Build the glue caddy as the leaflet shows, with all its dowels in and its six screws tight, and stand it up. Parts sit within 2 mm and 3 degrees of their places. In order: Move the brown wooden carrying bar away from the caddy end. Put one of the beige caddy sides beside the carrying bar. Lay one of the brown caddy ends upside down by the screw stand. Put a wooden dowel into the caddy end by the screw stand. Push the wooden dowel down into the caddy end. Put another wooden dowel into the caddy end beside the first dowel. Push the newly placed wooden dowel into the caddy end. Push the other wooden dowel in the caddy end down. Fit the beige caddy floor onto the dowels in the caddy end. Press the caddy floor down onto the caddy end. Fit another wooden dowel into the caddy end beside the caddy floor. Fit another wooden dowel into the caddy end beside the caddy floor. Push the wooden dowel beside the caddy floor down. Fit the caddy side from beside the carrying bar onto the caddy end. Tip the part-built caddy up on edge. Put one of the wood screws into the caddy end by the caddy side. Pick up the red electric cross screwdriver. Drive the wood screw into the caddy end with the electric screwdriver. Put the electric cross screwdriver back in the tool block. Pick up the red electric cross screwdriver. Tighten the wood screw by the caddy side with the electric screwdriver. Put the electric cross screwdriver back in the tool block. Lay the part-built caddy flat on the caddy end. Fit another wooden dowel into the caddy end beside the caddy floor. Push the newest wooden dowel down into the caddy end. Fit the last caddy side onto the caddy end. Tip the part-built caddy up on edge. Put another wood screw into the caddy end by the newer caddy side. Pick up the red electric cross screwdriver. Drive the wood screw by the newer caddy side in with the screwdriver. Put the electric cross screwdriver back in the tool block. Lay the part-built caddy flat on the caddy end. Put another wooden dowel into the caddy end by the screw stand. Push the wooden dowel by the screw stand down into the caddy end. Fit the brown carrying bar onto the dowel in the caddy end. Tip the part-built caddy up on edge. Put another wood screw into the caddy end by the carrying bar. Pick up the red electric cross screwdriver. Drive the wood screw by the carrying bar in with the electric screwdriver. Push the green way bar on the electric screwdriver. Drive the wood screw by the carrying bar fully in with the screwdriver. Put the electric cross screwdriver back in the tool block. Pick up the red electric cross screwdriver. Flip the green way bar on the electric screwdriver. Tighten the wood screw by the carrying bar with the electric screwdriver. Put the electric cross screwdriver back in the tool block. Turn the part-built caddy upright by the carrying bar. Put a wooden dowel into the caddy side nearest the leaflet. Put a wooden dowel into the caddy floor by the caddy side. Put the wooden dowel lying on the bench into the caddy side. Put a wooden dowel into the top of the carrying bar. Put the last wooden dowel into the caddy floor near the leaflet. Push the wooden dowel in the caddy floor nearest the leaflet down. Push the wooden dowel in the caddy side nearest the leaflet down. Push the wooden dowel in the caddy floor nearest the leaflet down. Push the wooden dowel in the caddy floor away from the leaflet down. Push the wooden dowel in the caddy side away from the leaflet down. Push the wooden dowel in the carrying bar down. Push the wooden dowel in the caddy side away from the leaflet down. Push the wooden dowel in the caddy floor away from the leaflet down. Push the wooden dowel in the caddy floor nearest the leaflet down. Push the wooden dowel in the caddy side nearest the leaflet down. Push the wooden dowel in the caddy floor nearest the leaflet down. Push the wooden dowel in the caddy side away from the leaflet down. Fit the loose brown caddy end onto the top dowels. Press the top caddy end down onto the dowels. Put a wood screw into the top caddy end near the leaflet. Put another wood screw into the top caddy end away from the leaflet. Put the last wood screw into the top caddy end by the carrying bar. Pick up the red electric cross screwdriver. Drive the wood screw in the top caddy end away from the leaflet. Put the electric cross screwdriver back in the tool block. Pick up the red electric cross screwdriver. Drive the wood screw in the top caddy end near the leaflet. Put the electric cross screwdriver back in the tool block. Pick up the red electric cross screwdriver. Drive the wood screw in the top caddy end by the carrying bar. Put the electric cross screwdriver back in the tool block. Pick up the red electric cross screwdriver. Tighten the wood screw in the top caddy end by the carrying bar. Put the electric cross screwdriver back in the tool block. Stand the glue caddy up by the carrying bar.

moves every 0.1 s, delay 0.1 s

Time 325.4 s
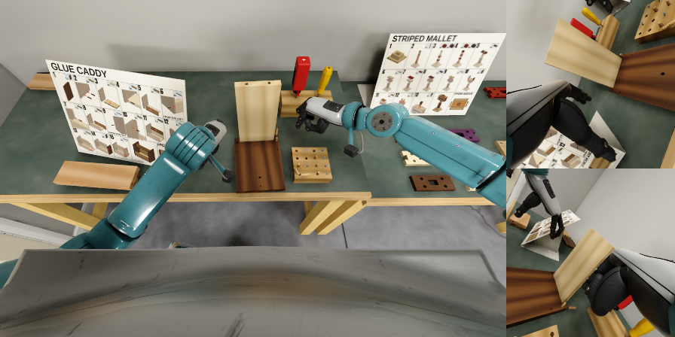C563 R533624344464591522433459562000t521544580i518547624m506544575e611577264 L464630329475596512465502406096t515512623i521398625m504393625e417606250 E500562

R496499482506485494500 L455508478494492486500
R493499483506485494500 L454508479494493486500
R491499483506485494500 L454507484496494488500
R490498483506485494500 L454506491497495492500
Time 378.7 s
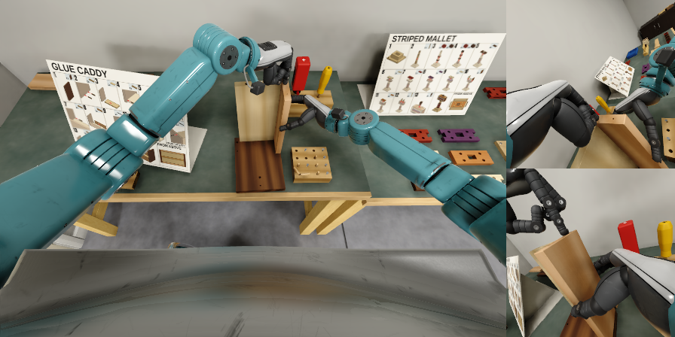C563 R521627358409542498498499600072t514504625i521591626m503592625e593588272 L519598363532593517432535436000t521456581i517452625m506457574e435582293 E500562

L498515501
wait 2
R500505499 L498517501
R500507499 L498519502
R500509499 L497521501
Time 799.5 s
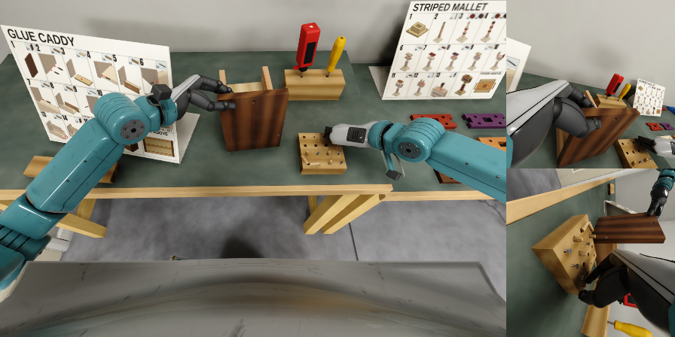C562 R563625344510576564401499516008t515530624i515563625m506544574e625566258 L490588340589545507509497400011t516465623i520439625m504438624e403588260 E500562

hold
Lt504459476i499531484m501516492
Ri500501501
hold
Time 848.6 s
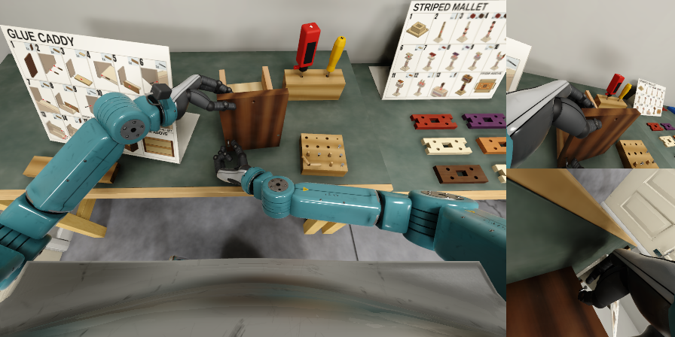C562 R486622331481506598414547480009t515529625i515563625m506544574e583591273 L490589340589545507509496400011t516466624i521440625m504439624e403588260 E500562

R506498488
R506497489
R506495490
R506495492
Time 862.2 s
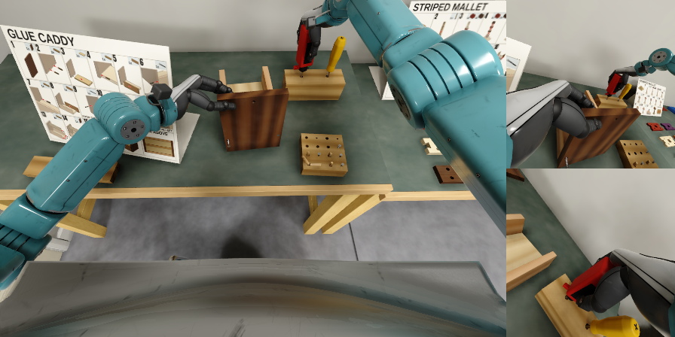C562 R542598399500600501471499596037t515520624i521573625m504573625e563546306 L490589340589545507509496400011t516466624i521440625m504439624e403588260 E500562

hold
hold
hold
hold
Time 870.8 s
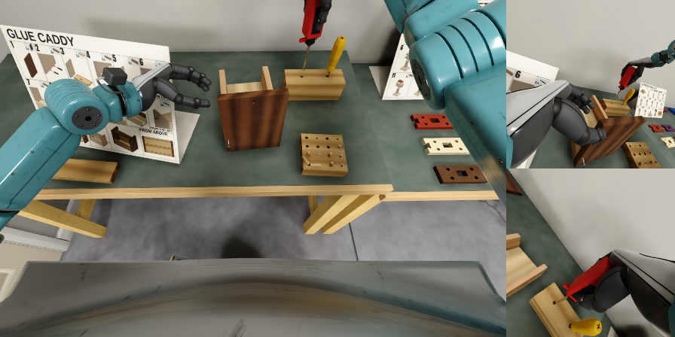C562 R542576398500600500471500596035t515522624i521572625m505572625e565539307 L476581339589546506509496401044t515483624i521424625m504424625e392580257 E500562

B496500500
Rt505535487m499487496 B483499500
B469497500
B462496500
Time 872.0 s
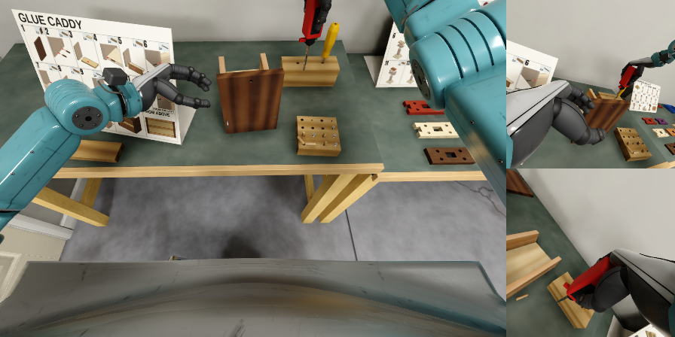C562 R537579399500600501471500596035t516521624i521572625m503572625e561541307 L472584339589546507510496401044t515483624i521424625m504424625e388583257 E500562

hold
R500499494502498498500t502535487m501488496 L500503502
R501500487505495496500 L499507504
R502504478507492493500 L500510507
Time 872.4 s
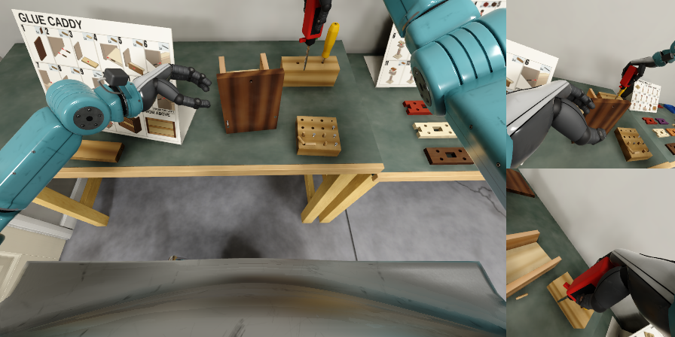C562 R538579397503600504468497595035t515521624i521572625m504572625e566548306 L472586340589546507510496401044t515483624i521424625m504424625e389583257 E500562

R501505471508490491500 L500512508501500499500
R500505468509490491500 L500514509
R501504467509489491500 L499515509500500499500t500499500i500501500
R501504468509489490500 L499515509
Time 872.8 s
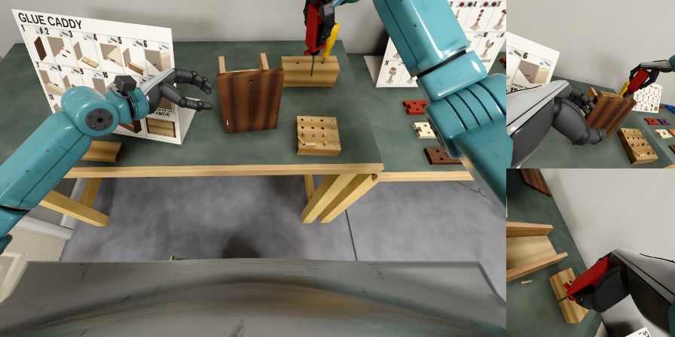C562 R538581385515597520453489588035t515521624i521572625m504572625e580562299 L472591344589544507510496401044t515483624i521424625m504424625e390584258 E500562

R501505468509489490500 L499515509501500499500
R501505468509489490500 L499514509
R502504468509489490500 L499513509
R502504468509489491500 L499513509500500499500m500501500
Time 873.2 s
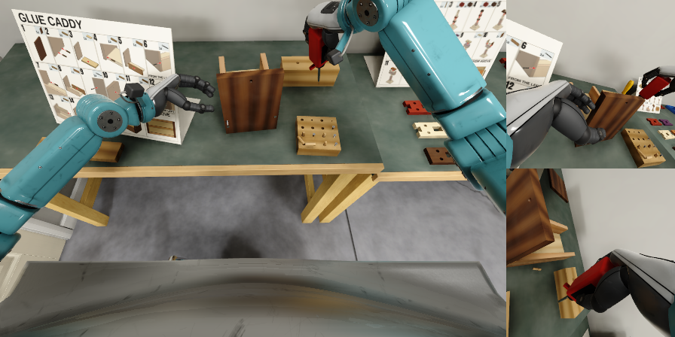C562 R539582373523591535439486578035t515522624i521572625m504572625e589568292 L471597348590544507509497400043t515482624i521425625m504424625e392585259 E500562

R502504468509489491500 L500514509500501499500m501500500
R503504469509489490500 L500515509t500496500i500503500m501501500
R503504469509490490500 L500515509501500500500t500499500i501501500m500501500
R503505470509490490500 L501514510t500494500i500504500m500502500
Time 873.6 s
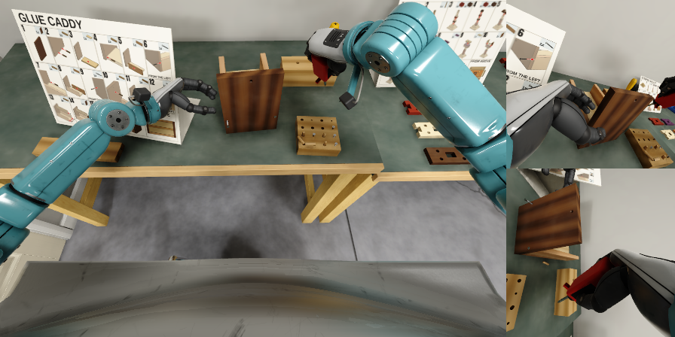C562 R541584359529580553424485564035t515522624i521572625m504572625e601573281 L471604352590542506508498400039t515480624i521426625m504425625e394586261 E500562

R502505472509489490500 L503513511t500501500i500499500m500501500
R502506473509489490500 L507511508i500499500
R500507472509489491500 L510509505
R496508472510489491500e516499480 L512509503t500501500
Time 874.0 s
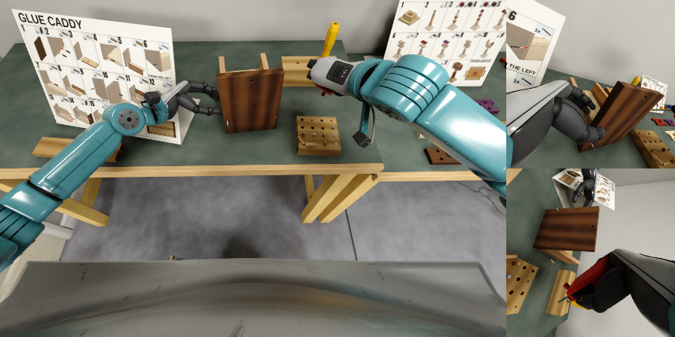C562 R542586347530566569413489548035t515522624i521572625m504572625e610574271 L474609356590542507508498400040t515481624i521426625m504426625e399588264 E500562

R493510474510490490500 L514509501
R491511476509490490500 L513507501
R490512477509489490500 L511505501
R490513477509489490500 L508503501
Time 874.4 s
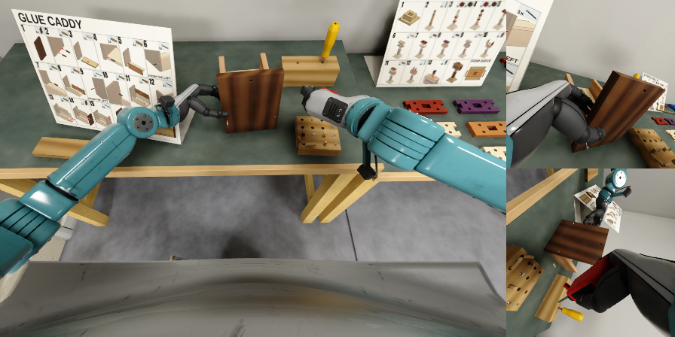C562 R538590338527553580406495535035t515522624i521572625m504572625e613575265 L479611356590542507508498400040t515481624i521426625m504426625e402590265 E500562

R489513478509489491500 L505502501
R490513478510489491500 L502501501
R491513478510489491500 L501500500
R491514478509490490500
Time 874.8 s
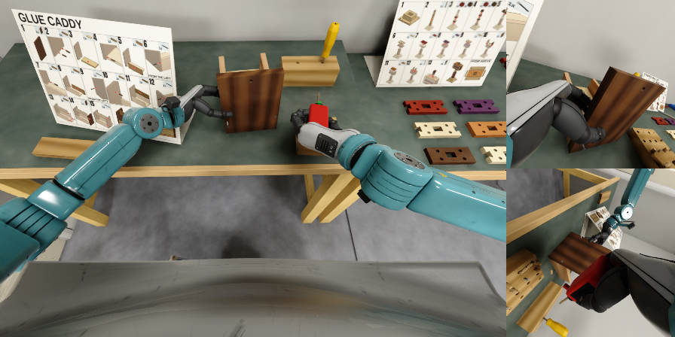C562 R533596328518535592402506517035t516522624i521572625m504572625e616578256 L481612357590542507509498400040t515481624i521426625m504426625e404591266 E500562

R491514479509490490500
R490513479510489490500
R490514479510489491500
R486514481509490491500
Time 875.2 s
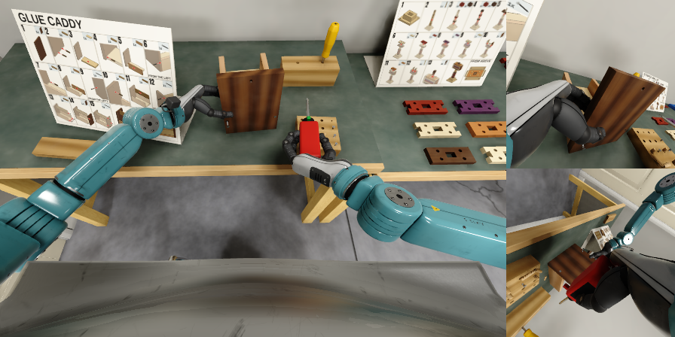C562 R529601319507519598402519503035t516522624i521572625m504572625e617579250 L481612357590542507508498400040t515481624i521426625m504426625e404591266 E500562

R480513484508491492500t501535487
R472513488506493494500
R467515490504495495500
R464515492504496496500
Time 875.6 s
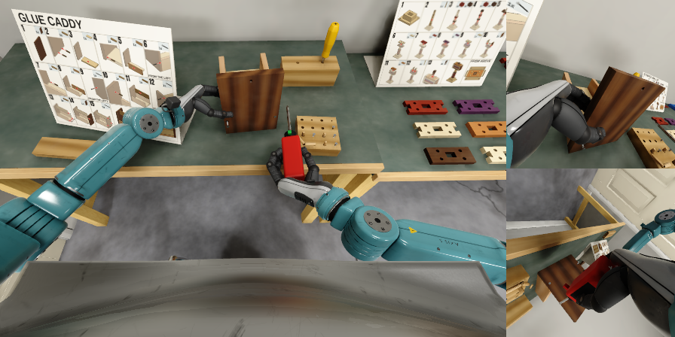C562 R519606314498510599404528495035t515522624i521572625m504572625e613584249 L481612357590543507509498400040t515481624i521426625m504426625e404591266 E500562

R462515493504495496500e470522508
R461517493503495496500e469519508
R462518494503496496500e468518505
R463520494503496497500e468517503
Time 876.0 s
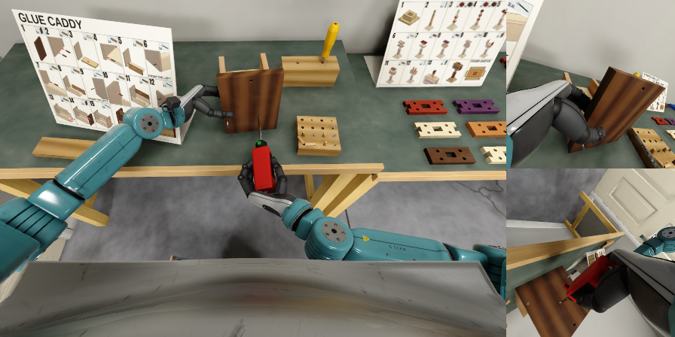C562 R503613311492504600406534491035t515522624i521572625m504572625e600594251 L481612357590542507509498400040t515481624i521426625m504426625e404591266 E500562

R464520495503496497500
R470519497
R477516499
R484512500
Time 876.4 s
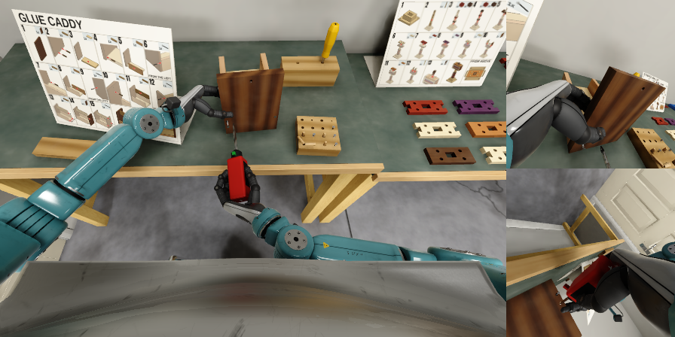C562 R487623309488501599408537489035t515522624i521572625m504572625e584602251 L481612357590542507509498400040t515481624i521426625m504426625e404591266 E500562

R490507501
R495503500
hold
R500500500
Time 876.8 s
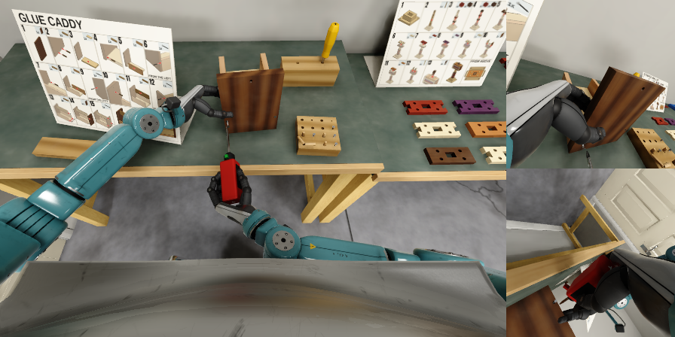C562 R484625309488501599408537489035t515522624i521572625m504572625e581603251 L481612357590542507509498400040t515481624i521426625m504426625e404591266 E500562

hold
Lt500498500i500503500m500502500
Lt500496500i500505500m500505500
Lt500496500i500505500
Lt500496500i500505500m500505500
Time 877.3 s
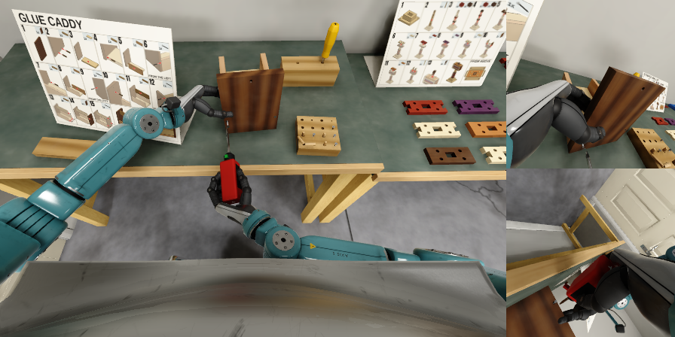C562 R484625309488501599408537489035t515522624i521572625m504572625e581603251 L481612357590542507509498400036t515479624i521428625m504428625e404591266 E500562

Lt500496500i500505500m500505500
Li500505500m500505500
Lt500496500i500505500m500505500
Lt500496500i500505500m500505500
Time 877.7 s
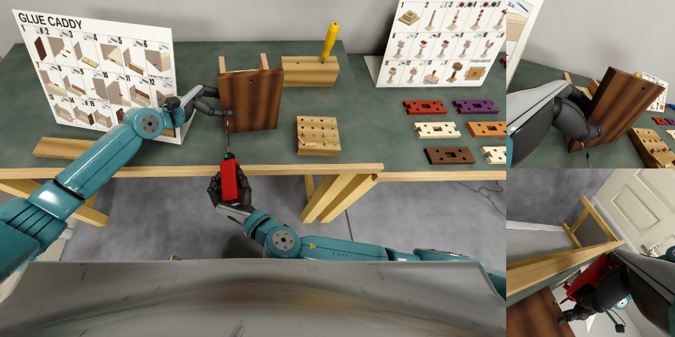C562 R484625309488501599408537489035t515522624i521572625m504572625e581603251 L481612357590542507509498400025t515475624i521435625m504434625e404591266 E500562

Lt500496500i500505500m500505500
Lt500496500i500501500m499500500
Lt500496500m500499500
Lt500496500
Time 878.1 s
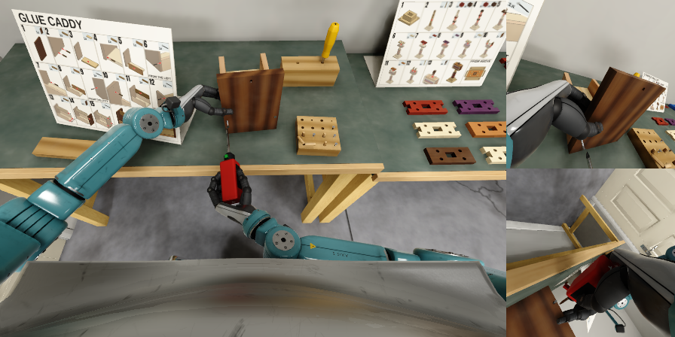C562 R485625309488501599408537489035t515522624i521572625m504572625e581603251 L481612357590542507509498400017t515470624i521438626m504438626e404591266 E500562

Lt500493498i500507498m500503499
Lt502476491i499520493m500510496
Lt505462480i498530486m501516493
Lt506457475i498532483m501517492
Lt506457474i498532483
Rt503538486i500475492m500486496
Rt503540484i499474491 Lt506457475
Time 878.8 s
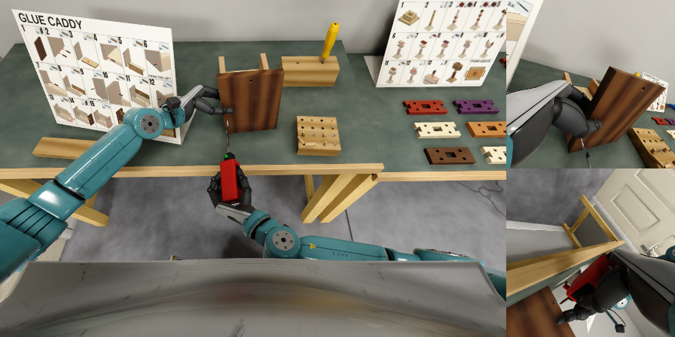C562 R484625309488501599408537489035t515522624i521572625m504572625e581603251 L481612357590542507509498400011t515466624i521440625m505439625e404591266 E500562

Rm500485495
hold
hold
hold
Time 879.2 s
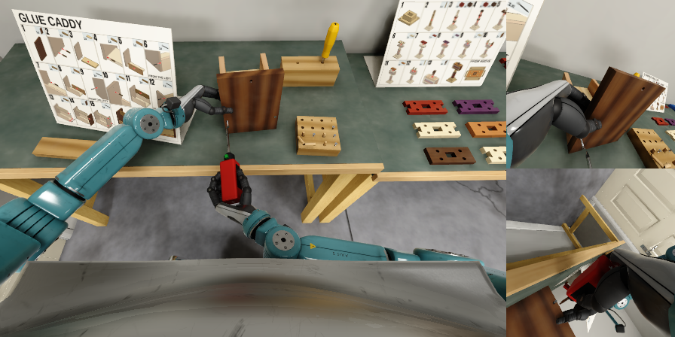C562 R484625309488501599408537489035t515522624i520572625m503572625e581603251 L481612357590542507509498400011t515466624i521440625m504440625e404591266 E500562

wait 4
R500499499
hold
hold
hold
R501499501499499500500
R503499502497499499500
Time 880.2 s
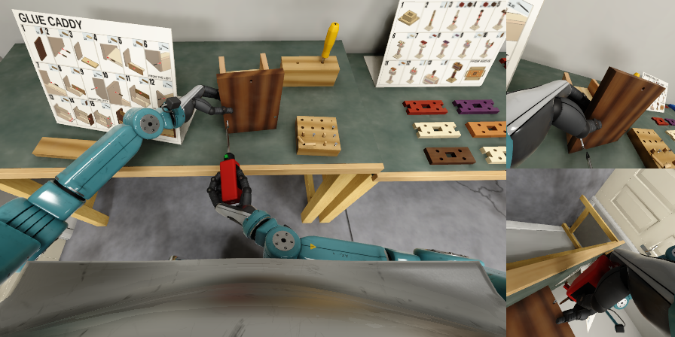C562 R485625309488501599408537488035t515522624i520572625m503572625e581603251 L481612357590542507509498400011t515466624i521440625m504440625e404591266 E500562

R503500503496499499500
R502500503496499500500
R501499501497499500500
hold
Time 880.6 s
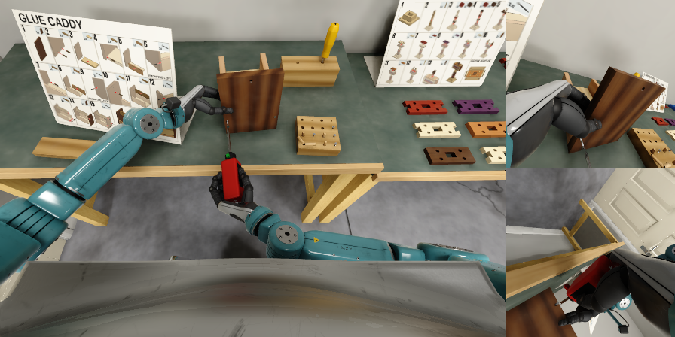C562 R485625310487506599408537485035t515522624i520572625m503572625e583602253 L481612357590542507509498400011t515466624i521440625m504440625e404591266 E500562

hold
R500501502
R501502503
R501503504
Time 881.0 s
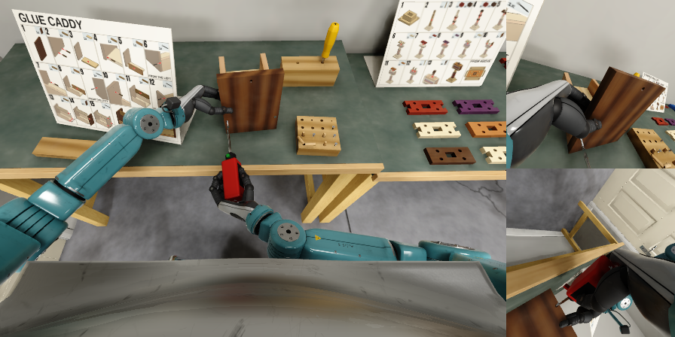C562 R486625311486507599409537484035t515522624i520572625m503572625e583602254 L481612357590542507509498400011t515466624i521440625m504440625e404591266 E500562

R501503503
hold
hold
hold
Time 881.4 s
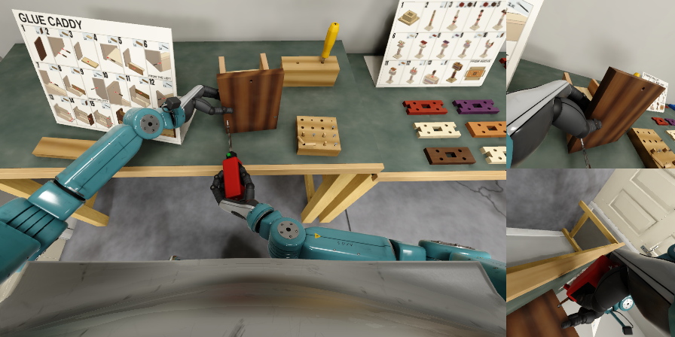C562 R486626312486507599409537484035t515522624i520572625m503572625e583602254 L481612357590542507509498400011t515466624i521440625m504440625e404591266 E500562

R499499500
R499498501
R499498501
Rt502540484i501473491m501485495
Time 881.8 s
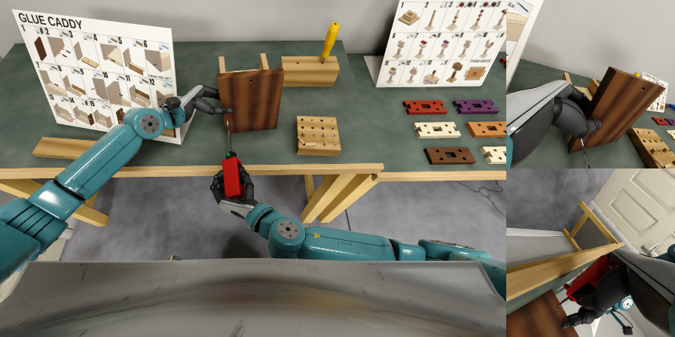C562 R486626312486508599409537484035t515522624i520572625m503572625e583602254 L481612357590542507509498400011t515466624i521440625m504440625e404591266 E500562

hold
hold
R500497500
R499495500
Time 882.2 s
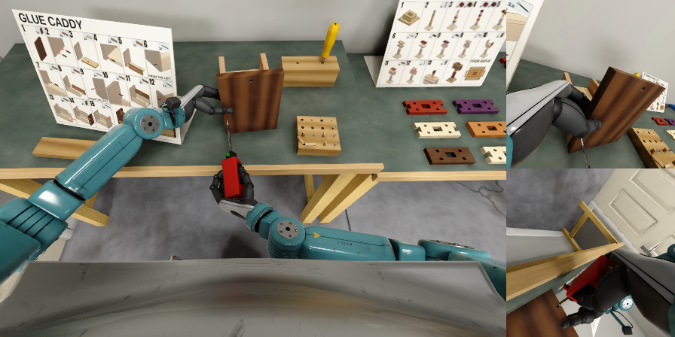C562 R486626312486507599409537484035t514522624i523572625m504573625e583602254 L481612357590542507509498400011t515466624i521440625m504440625e404591266 E500562

hold
hold
hold
R500499499
R501499498
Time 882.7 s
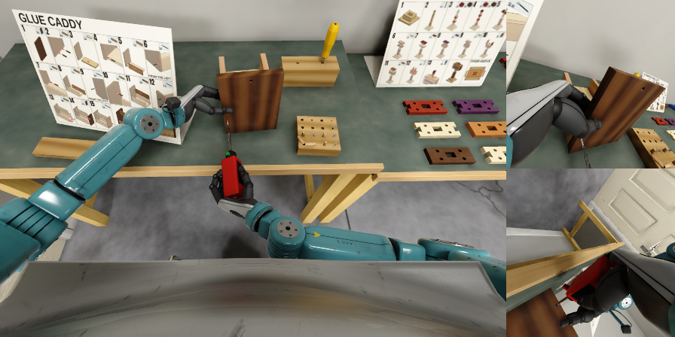C562 R485625311486508599409537484035t513522624i523572625m504573625e583602255 L481612357590542507509498400011t515466624i521440625m504440625e404591266 E500562

R500500497
R500500497t505540484
hold
R500499499
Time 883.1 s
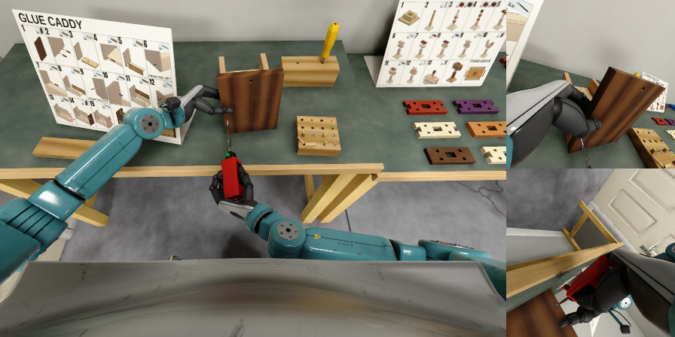C562 R486625310486508599409537484035t513522624i523572625m504573625e583602254 L481612357590542507509498400011t515466624i521440625m504440625e404591266 E500562

hold
hold
R500500501
hold
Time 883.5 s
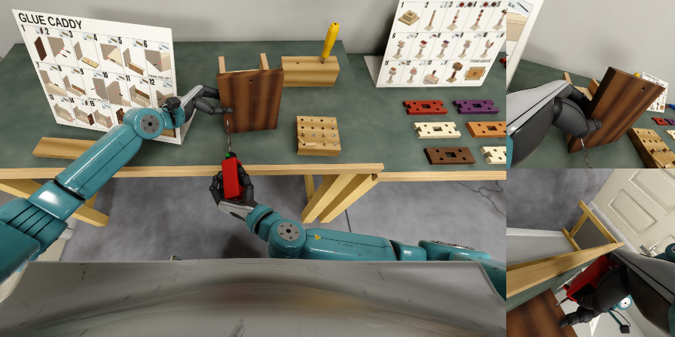C562 R486625310486508599409537484035t514522624i523572625m504573625e583602254 L481612357590542507509498400011t515466624i521440625m504440625e404591266 E500562

hold
R500499501t506540484
hold
hold
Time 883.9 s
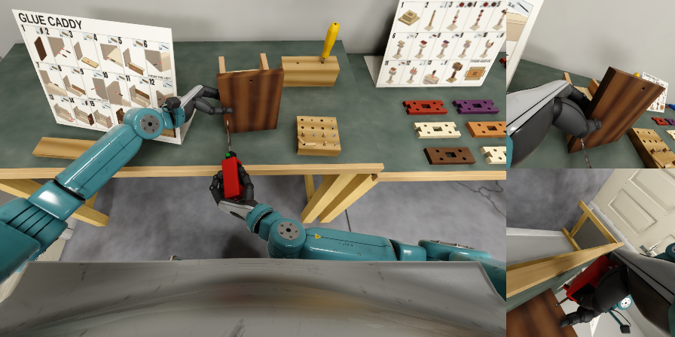C562 R486625311486507599409537484035t515522624i523572625m504573625e583602254 L481612357590542507509498400011t515466624i521440625m504440625e404591266 E500562

hold
hold
R500500501 L500501499
R500500503 L500502499
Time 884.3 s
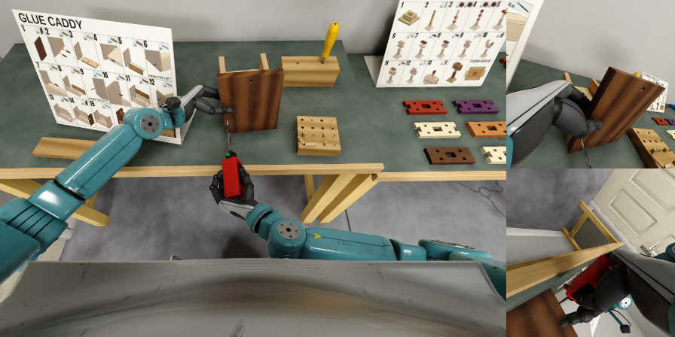C562 R486625311486507599409537484035t515522624i523572625m504572625e583602254 L481612357590542507509498400011t515466624i521440625m504440625e404591266 E500562

R500500504
R500500503 L499503499
R500500503
R500499503
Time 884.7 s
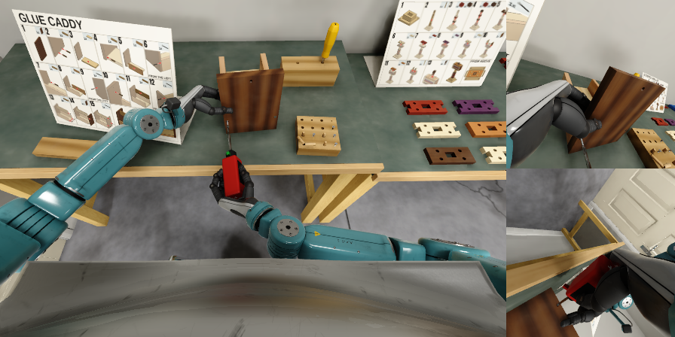C562 R486625312486507599409537484035t515522624i523572625m504572625e583601255 L481612357590542507509499400011t516466624i521440625m505439625e404591266 E500562

R500499504500501500500 L499502499
hold
R500499506
R501499507
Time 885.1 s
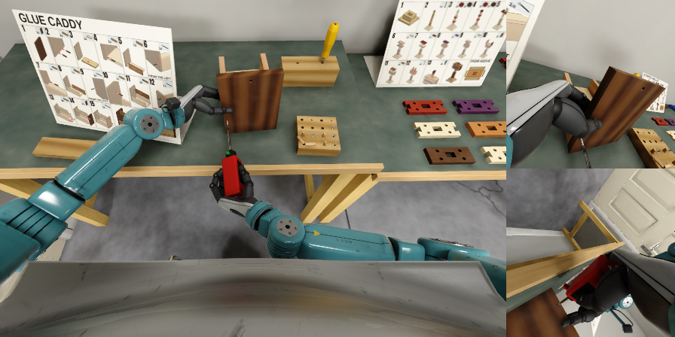C562 R485625312486508599408537485035t515522624i523572625m504572625e583602255 L481612357590542507509498400011t515466624i521440625m505439625e404591266 E500562

R501499506
hold
hold
hold
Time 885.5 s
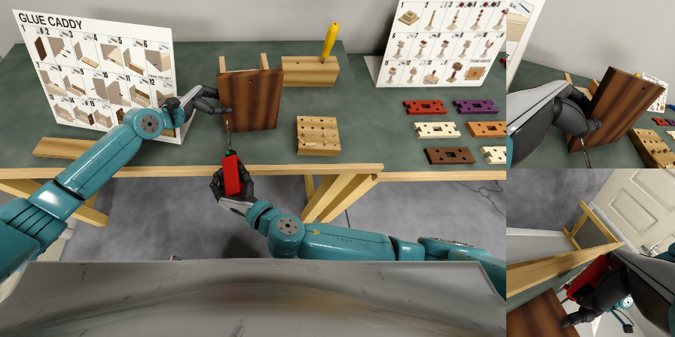C562 R485625313486508599409537484035t515522624i523572625m504572625e583601255 L481612357590542507509499400011t515466624i521440625m504439625e404591266 E500562

hold
hold
Rt506541483i497473491
hold
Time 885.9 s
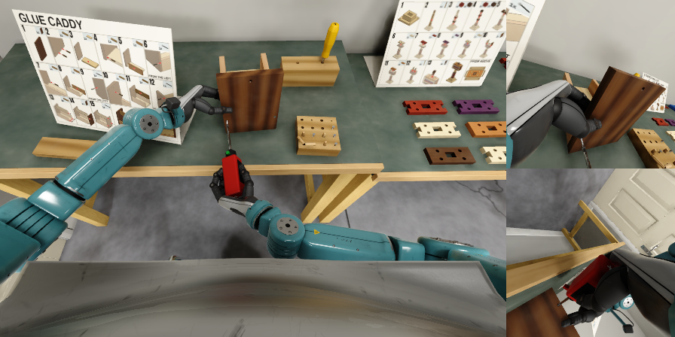C562 R485625313486508599409537484035t515522624i522572625m504572625e583601255 L481612357590542507509499400011t515466624i521440625m504439625e404591266 E500562

hold
hold
hold
hold
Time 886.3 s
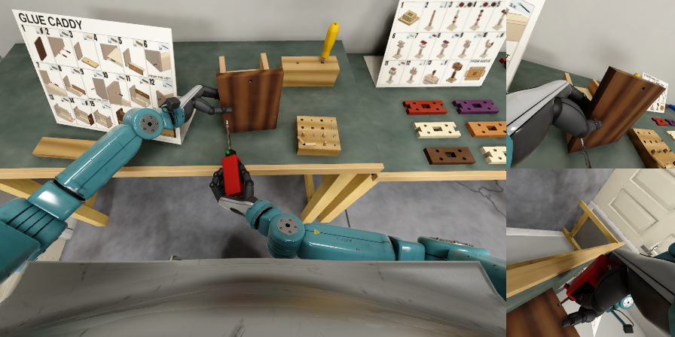C562 R486625313486508599409537484035t517522624i520572625m504572625e583601255 L481612357590542507509499400011t515466624i521440625m504439625e404591266 E500562

hold
hold
Rt503540484m501485495
hold
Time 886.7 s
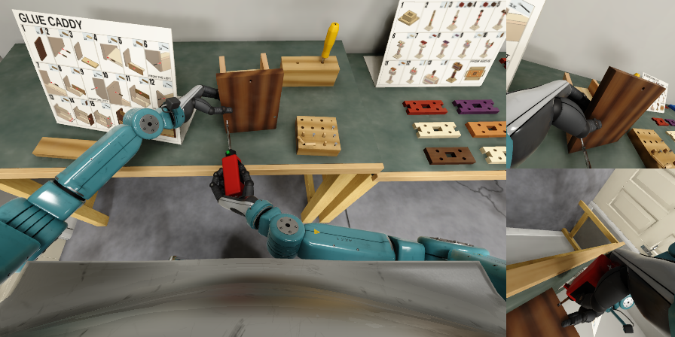C562 R486625313486508599409537484035t517522624i520572625m504572625e583601255 L481612357590542507509499400011t515466624i521440625m504439625e404591266 E500562

hold
hold
hold
hold
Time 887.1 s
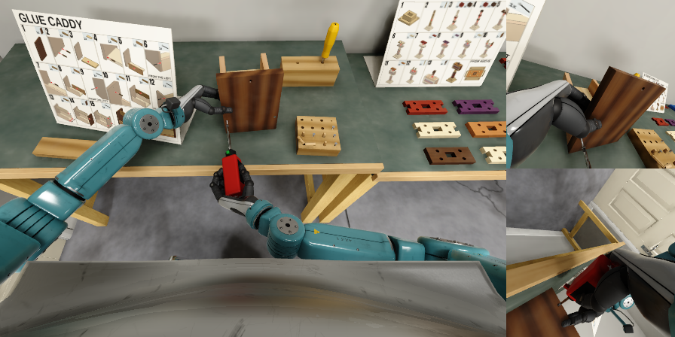C562 R486625313486508599409537484035t516522624i520572625m504572625e583601255 L481612357590542507509499400011t515466624i521440625m504439625e404591266 E500562

hold
hold
hold
hold
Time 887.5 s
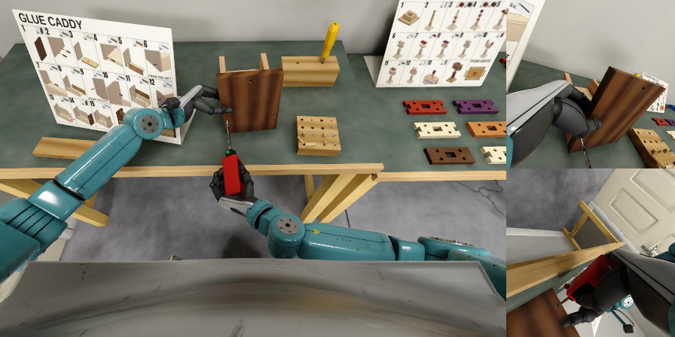C562 R486625313486508599409537484035t516522624i520572625m504572625e583601255 L481612357590542507509499400011t515466624i521440625m504439625e404591266 E500562

hold
hold
hold
hold
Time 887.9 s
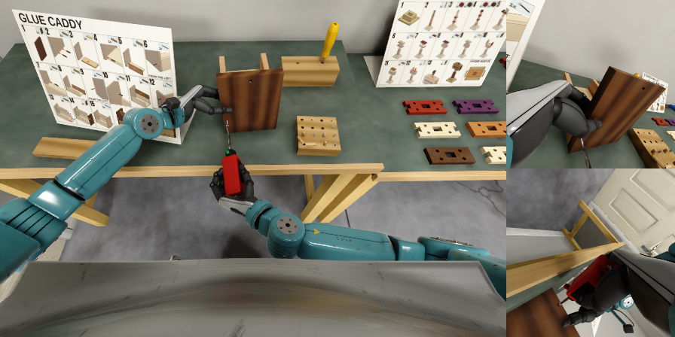C562 R486625313486508599409537484035t516522624i520572625m504572625e583601256 L481612357590542507509499400011t515466624i521440625m504439625e404591266 E500562

hold
hold
hold
hold
